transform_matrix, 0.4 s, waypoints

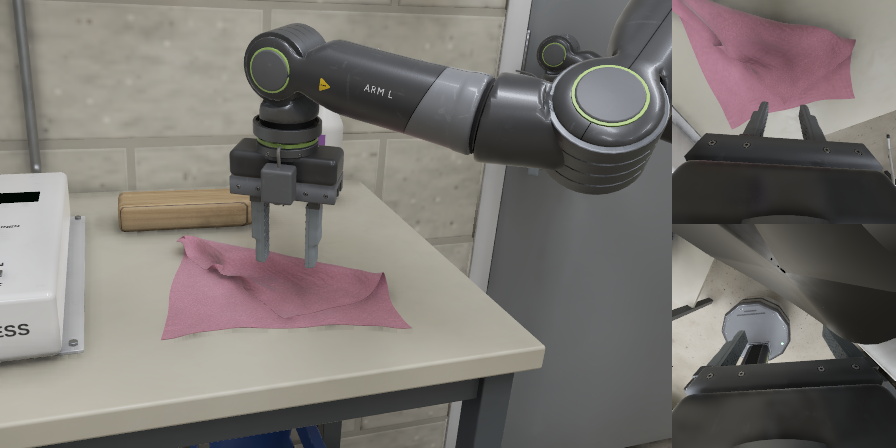R 325 -234 855, 0 0 -100, 0 -100 0, 110. L 468 499 900, 2 -9 -100, -96 -27 0, 44. Camera 129 1100 1207, 40 -84 -37, -89 -44 6
right matrix: 1.000 0.000 -0.002 0.325 0.000 -1.000 -0.002 -0.234 -0.002 0.002 -1.000 0.855; gripper: 0.110
left matrix: 0.273 -0.962 0.020 0.468 -0.958 -0.274 -0.087 0.499 0.089 0.005 -0.996 0.900; gripper: 0.044

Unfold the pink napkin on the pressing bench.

right matrix: 1.000 0.000 -0.003 0.325 0.000 -1.000 -0.003 -0.234 -0.003 0.003 -1.000 0.855
left matrix: 0.241 -0.960 0.143 0.464 -0.820 -0.280 -0.499 0.504 0.519 0.003 -0.855 0.864; gripper: 0.047
